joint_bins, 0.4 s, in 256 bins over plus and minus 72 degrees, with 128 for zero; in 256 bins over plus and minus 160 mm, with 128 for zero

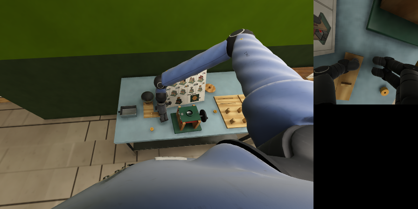R joints 81 31 -122 109 -60 -12 -23, 555 -148 5, -14 -1 -99, -98 -14 14, 30, tips 0 -27 159, 15 26 160, -15 26 160. Torso joints 921. Base. Camera 126 -20 890, 53 -11 -84, -20 -98 0

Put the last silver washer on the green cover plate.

128 128 128 127 128 128 127 51 128 128 128 128 128 128 128 128 128 128 128 128 128
